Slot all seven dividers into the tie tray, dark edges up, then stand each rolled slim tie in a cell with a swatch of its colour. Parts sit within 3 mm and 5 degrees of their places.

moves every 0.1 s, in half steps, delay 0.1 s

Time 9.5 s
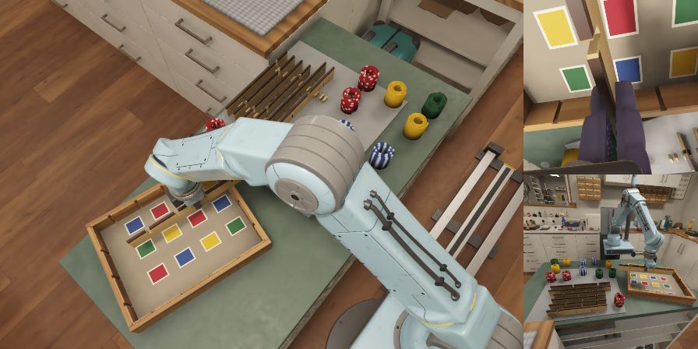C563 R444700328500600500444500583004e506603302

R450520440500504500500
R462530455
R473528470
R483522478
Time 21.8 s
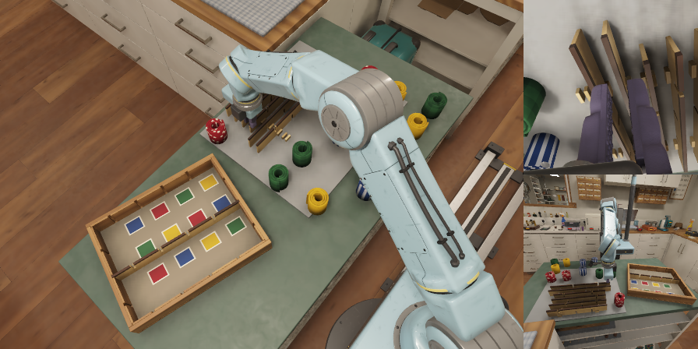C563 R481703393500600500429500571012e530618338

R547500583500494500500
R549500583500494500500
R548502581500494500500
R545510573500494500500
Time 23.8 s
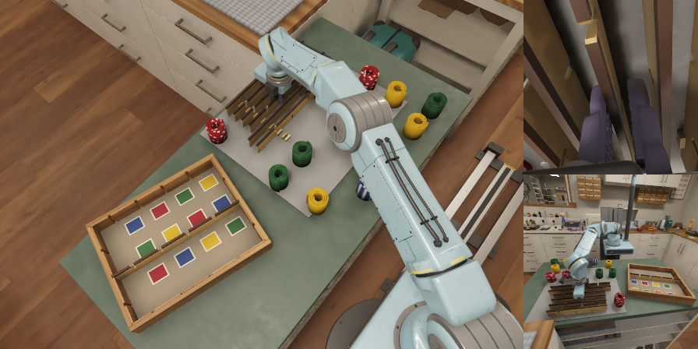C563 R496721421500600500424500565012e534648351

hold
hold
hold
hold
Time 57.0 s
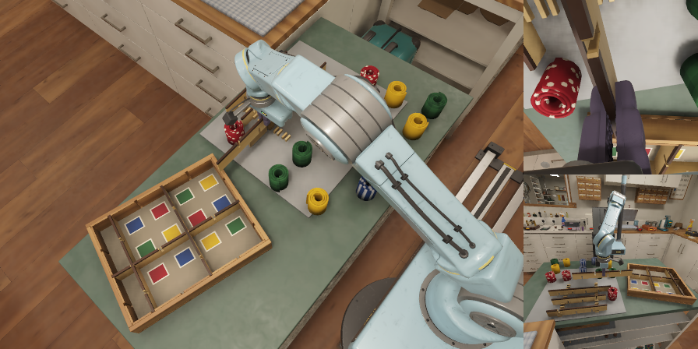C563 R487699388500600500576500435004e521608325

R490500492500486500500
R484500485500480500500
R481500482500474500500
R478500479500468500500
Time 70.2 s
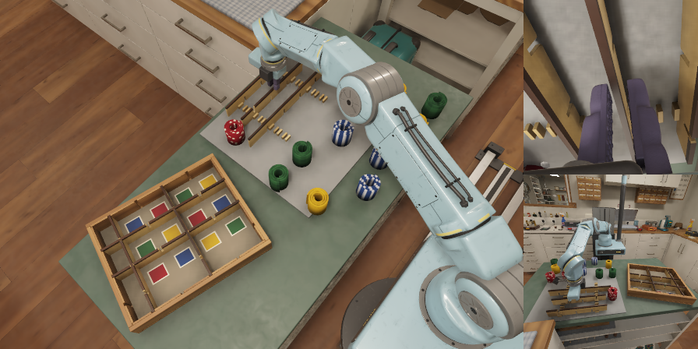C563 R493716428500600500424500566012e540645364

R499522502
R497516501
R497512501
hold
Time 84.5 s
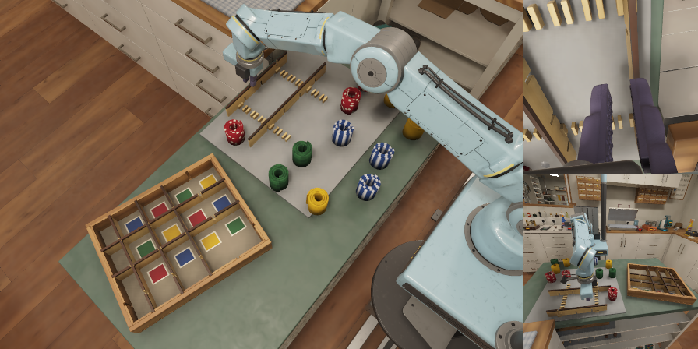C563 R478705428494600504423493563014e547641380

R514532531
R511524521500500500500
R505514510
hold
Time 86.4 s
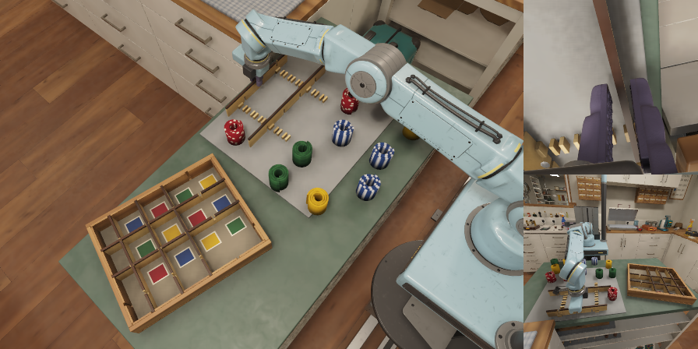C563 R480718435494600505424493565014e546653382

R497516503
R497510503
hold
hold
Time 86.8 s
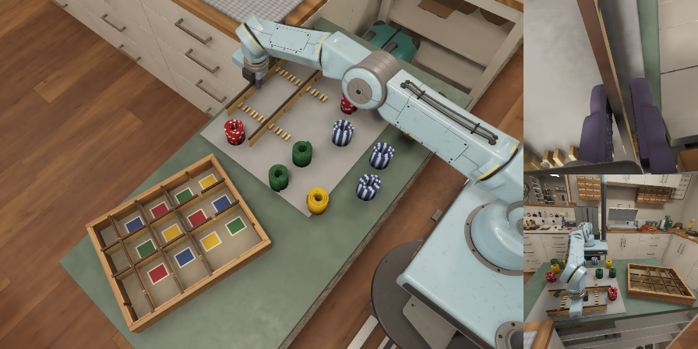C563 R480721435494600505424493565014e545656382

R500498500500500500486
R500500500
hold
hold
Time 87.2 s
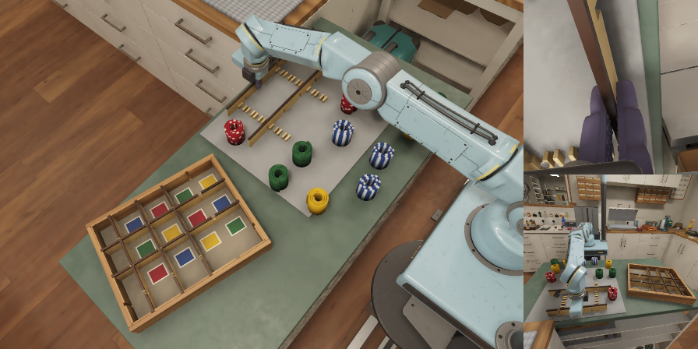C563 R480721435494600505424493565004e545656382

hold
hold
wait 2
R502484501
R503466499
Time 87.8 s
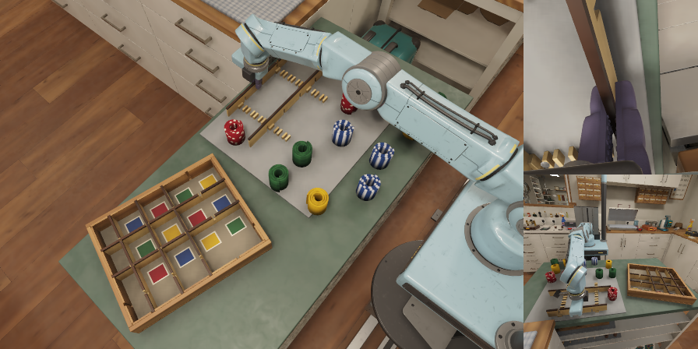C563 R480720435494600505424493565004e545656382

R503444497
R501432496
R500428489500504500500
R498434478500510500500
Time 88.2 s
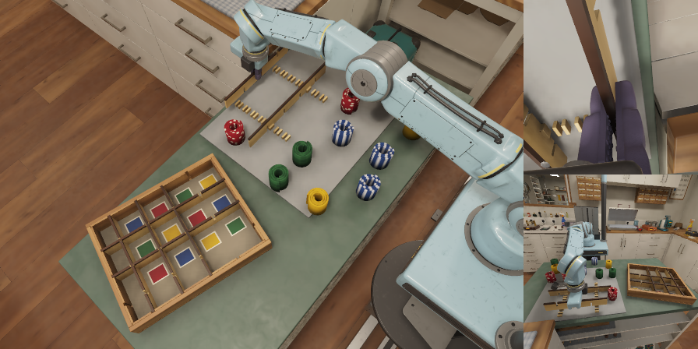C563 R480706434494600505425492566004e547646381

R494456461500520500500
R488478448498528499500
R485490439497532501500
R484496436497534501500
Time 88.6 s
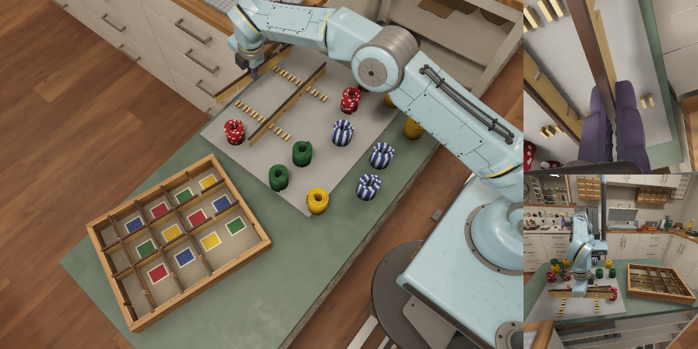C563 R478700423495600505440493579004e547633375

R482498435498536499500
R480502435498536499500
R480500435499536502500
R484500436499536502500
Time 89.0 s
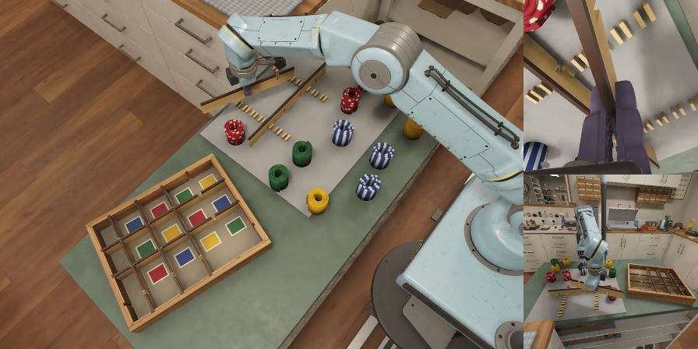C563 R474699409496600505464494593004e544626368

R483500433498536499500
R483500433498536499500e489482468
R482498435497536501500
R483498433497536501500
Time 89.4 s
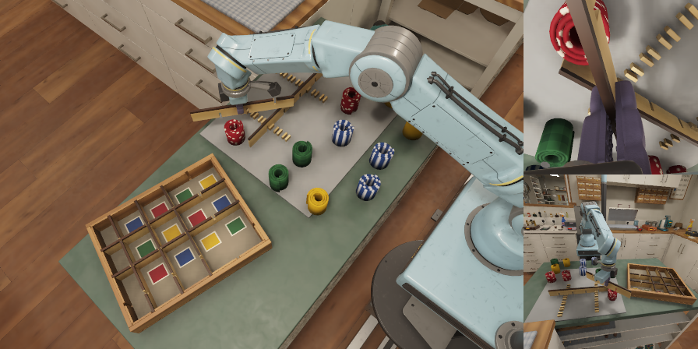C563 R470699394496600505491495599004e542621360

R483500433498534499500
R485500434498534499500
R484500436498536499500
R482502435499536502500
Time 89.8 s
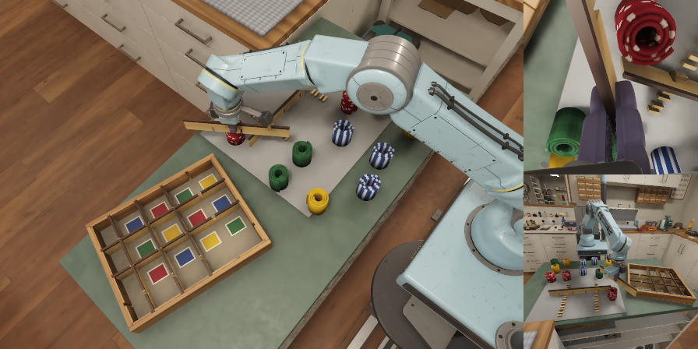C563 R466699380498600504518496598004e538619351

R482502435499536502500
R484498436498536499500
R482500435498536499500
R482500435497536501500
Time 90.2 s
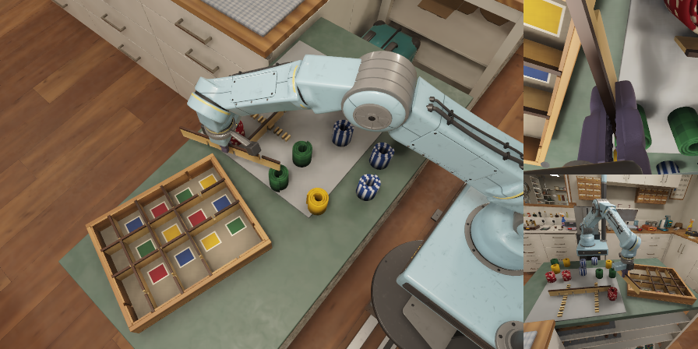C563 R462700365498600504545497589004e535617341

R482500435497536501500
R483498433497536501500
R483500433498534499500
R482500435498534499500
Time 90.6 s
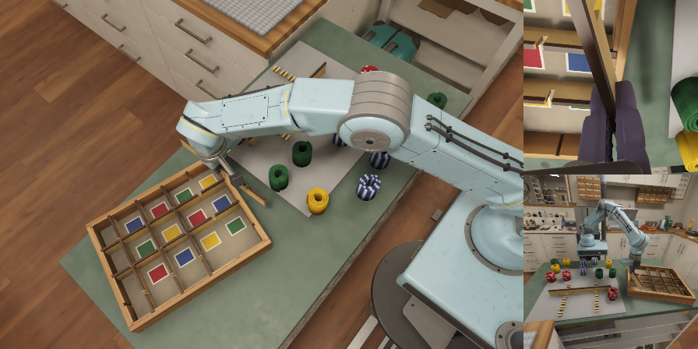C563 R459699351499600503568499574004e533618332

R482502435499534502500
R481504437499532502500
R481516448498524499500
R479530464498512499500
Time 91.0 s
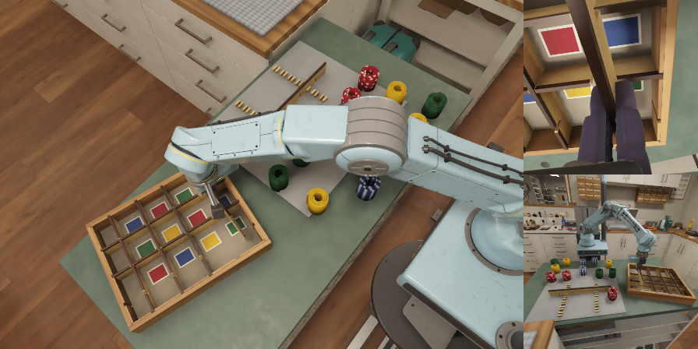C563 R454701338499600502583500556004e530621323

R483532476
R489526483
R493514491
R498506499500502500500
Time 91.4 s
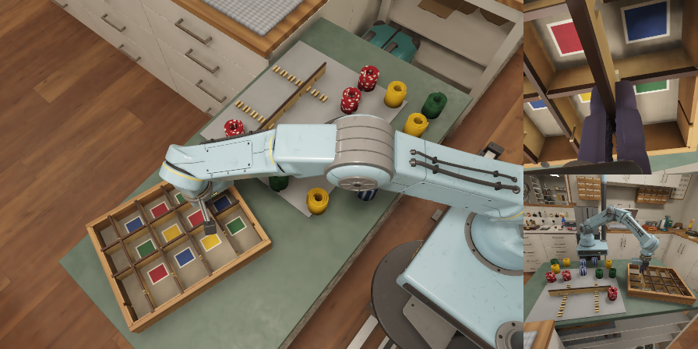C563 R452707334499600502584500555004e527626321

hold
hold
R500502500
R502506501502500501500
R502510501
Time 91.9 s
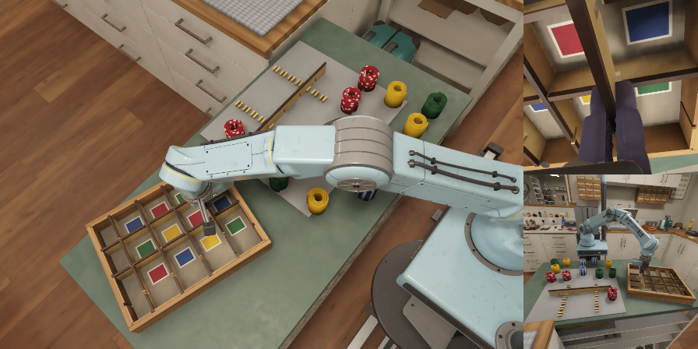C563 R452707334499600502584500554004e527626321

R500508500
R500506500
R500504500
R501502498
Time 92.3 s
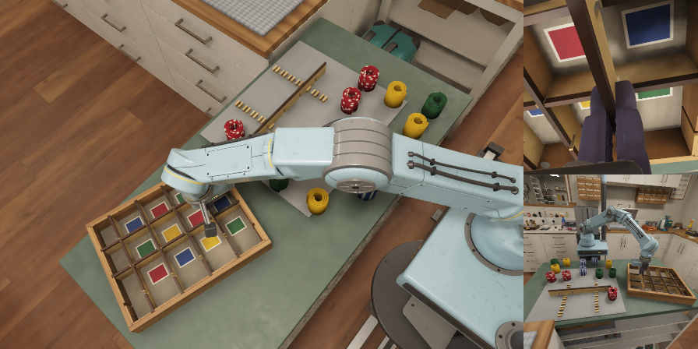C563 R452709334498600503584500554004e527626321

R501502498
hold
R500502500498500499500
R500506500
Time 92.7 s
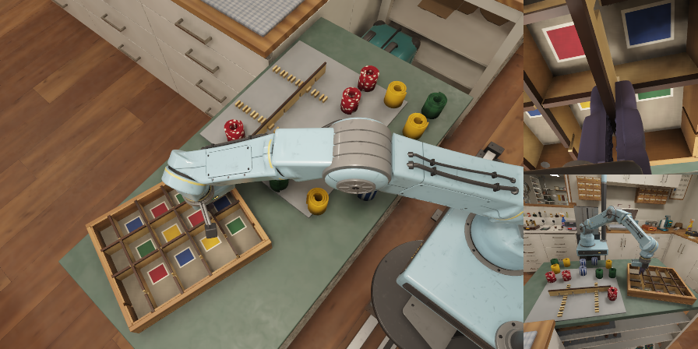C563 R452709334499600503584500554004e527626321

R500508500496500499500
R500508500
R500508500
hold
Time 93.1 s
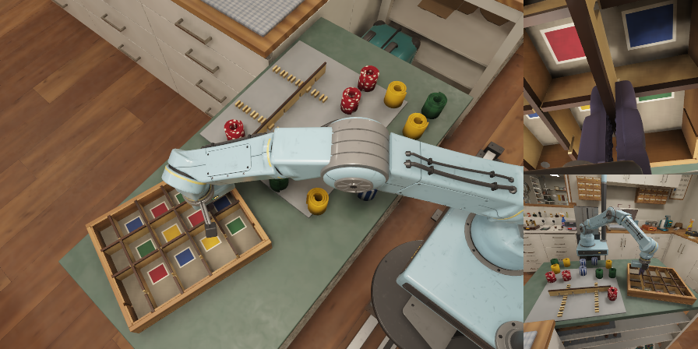C563 R452711334499600501584500554004e526628322

hold
hold
R500506500
R499510502
R499512502
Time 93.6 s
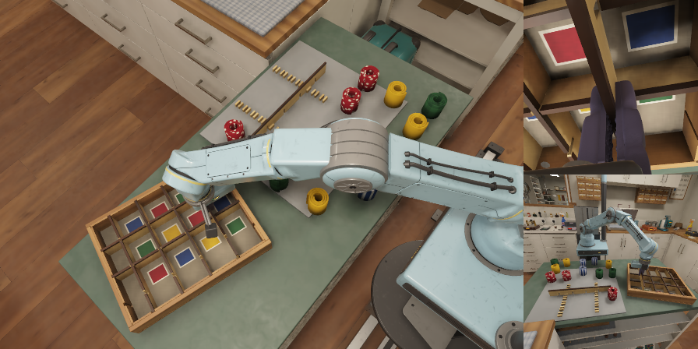C563 R452712334499600501584500554004e526629322

R500512500
R501514498
R498512499
R500512500
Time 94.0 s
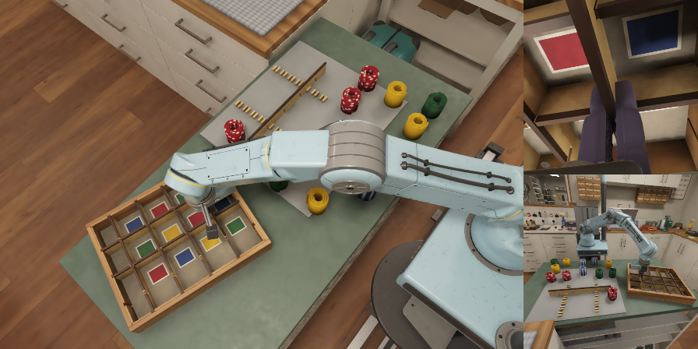C563 R452715334499600501584500554004e525630322

R500514500
R500516500
R499516502
R500514500
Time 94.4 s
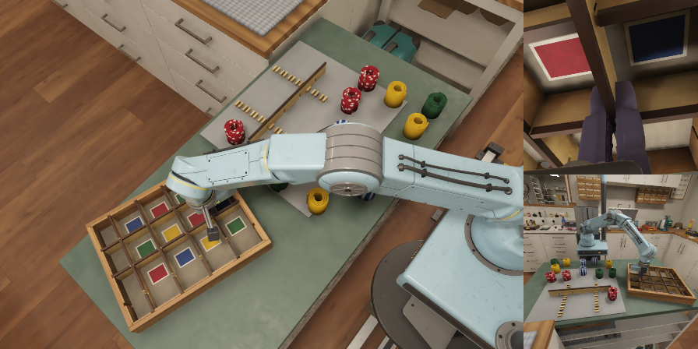C563 R452718334499600501584500554004e525632322

R500510500
R500506500
R500504500
R500504500
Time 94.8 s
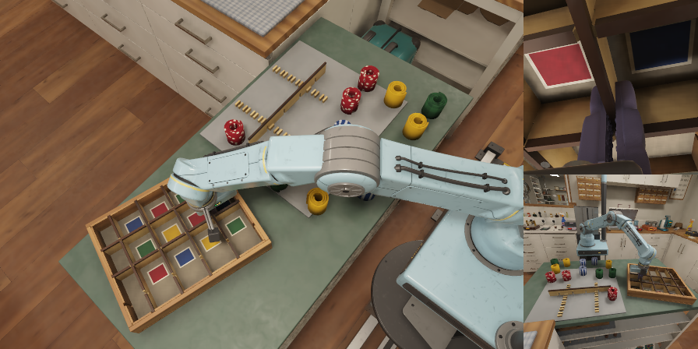C563 R452720334500600500584500554004e524633323

hold
hold
R500504500501500498514
R500504500501500498506
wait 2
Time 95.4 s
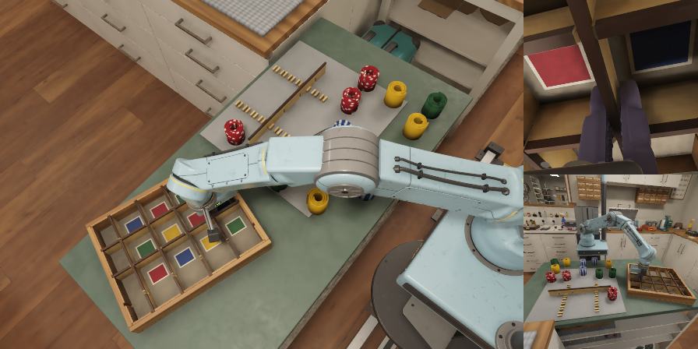C563 R452721334500600500584499554012e524634322

hold
hold
R498484499
R498464499
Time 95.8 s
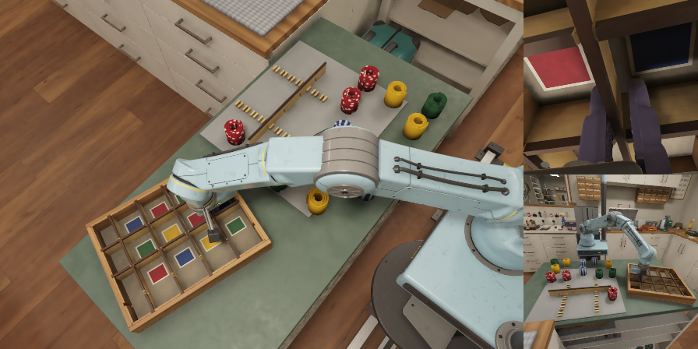C563 R452720334500600500584500554012e524633322

R500444500
R501434503500502500500
R511438517500508500500
R522452536500516500500
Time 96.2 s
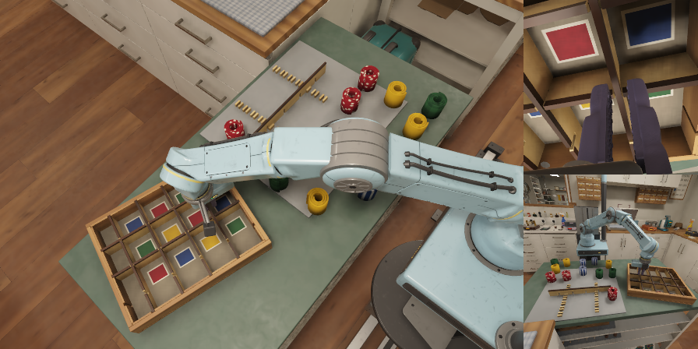C563 R453707335500600500586500552012e527625322

R533474558500524500500
R541490572500532500500
R547500578500534500500
R547500578500534500500
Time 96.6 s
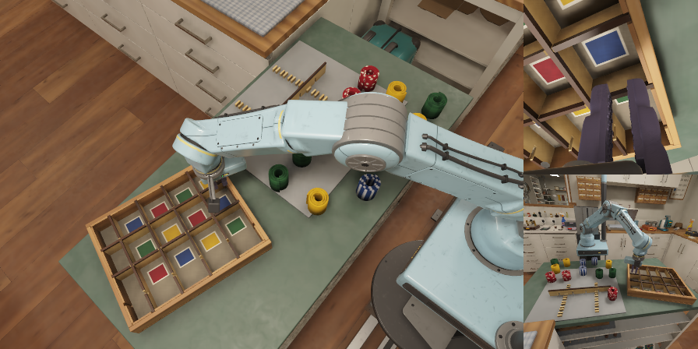C563 R461703350500600500595500532012e532617329

R546500580500534500500
R546500580500534500500
R547498578500534500500
R547498578500534500500
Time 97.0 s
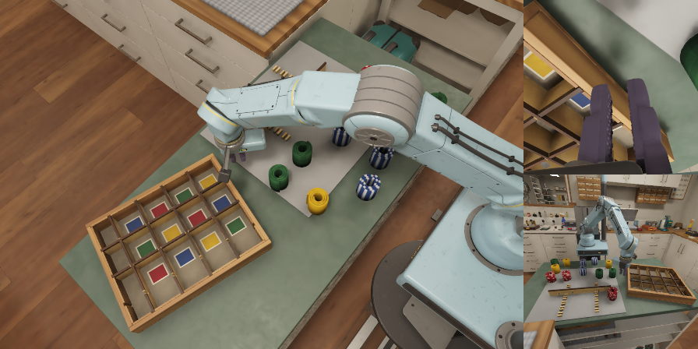C563 R472703367500600500600500506012e536613336

R549500579498534499500
R547498578498534499500
R547498578501534498500
R548502576501532498500
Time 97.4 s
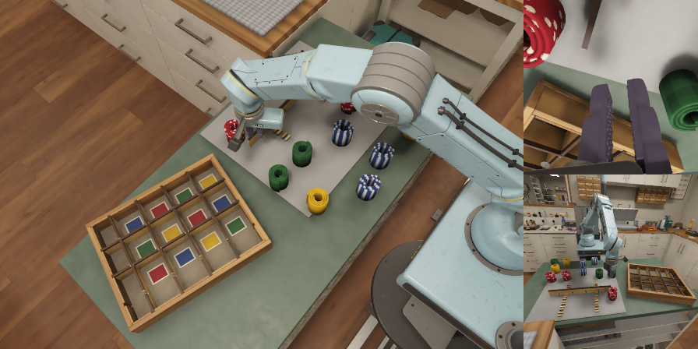C563 R482703384500600500598500479012e540611344

R547502578500532500500
R546500580500534500500
R546498580500534500500
R545498577500534500500
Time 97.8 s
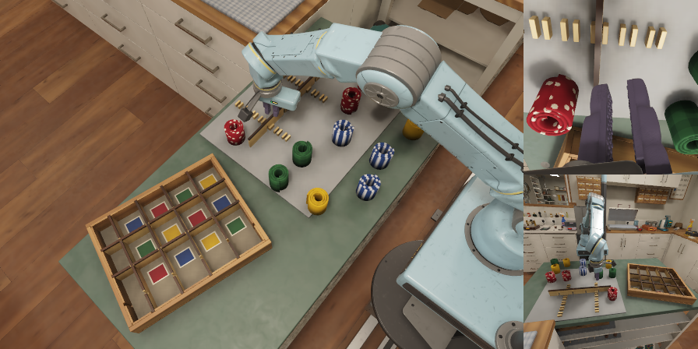C563 R493703402500600500590499456012e543612352

R546500580500534500500
R542504574500532500500
R528520549500522500500
R516534525500512500500
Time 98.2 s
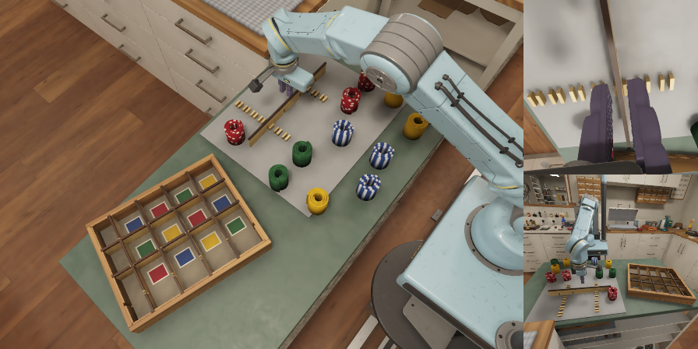C563 R502704417500600499577499436012e546615360

R506538511
R503534503
R501530498
R501526498
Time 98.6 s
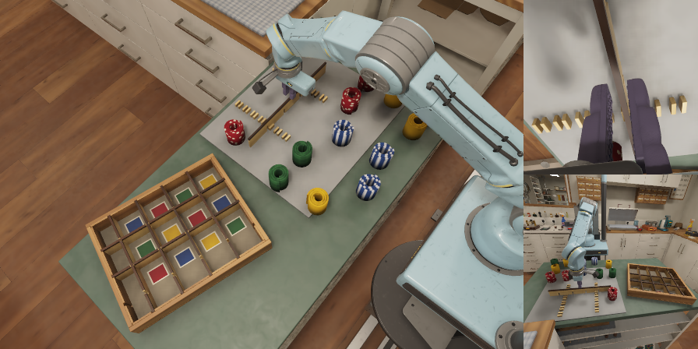C563 R502712418500600499576499435012e544619362

R501528498
R500528500
R500526500
R501524498
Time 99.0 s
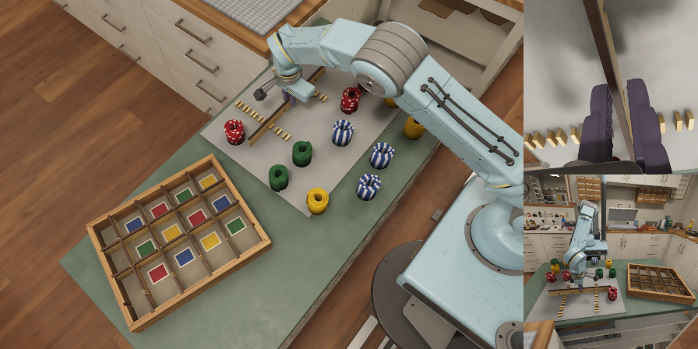C563 R502718418500600499576499435012e543622363

R503516499
R503510499
hold
hold
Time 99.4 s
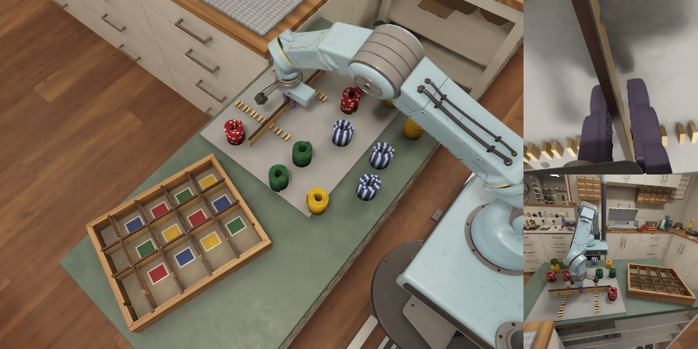C563 R503721418500600499576499435012e543624364

hold
R500500500500500500488
hold
hold
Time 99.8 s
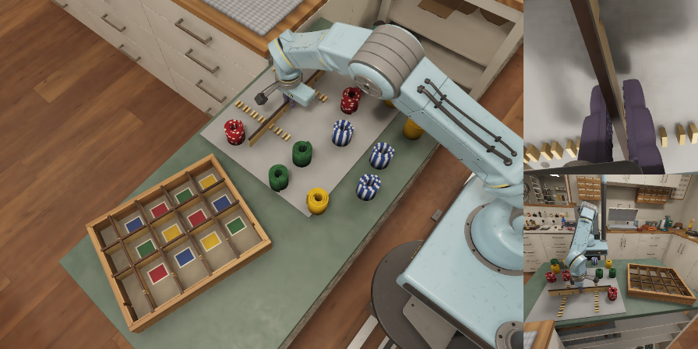C563 R503721418500600499576499435005e543624364

hold
hold
hold
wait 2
R500484500
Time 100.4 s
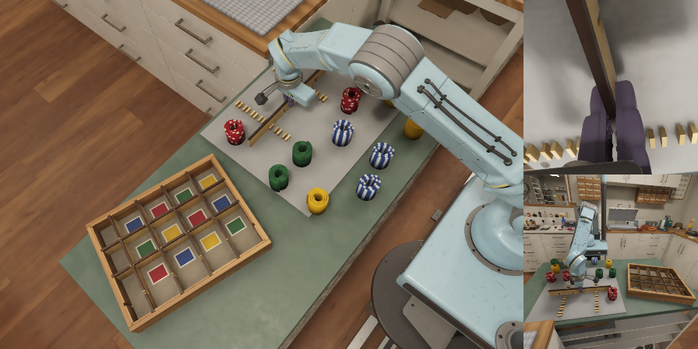C563 R503721417500600499576499435004e543624364

R498468499
R500448500
R500436500
R500432500
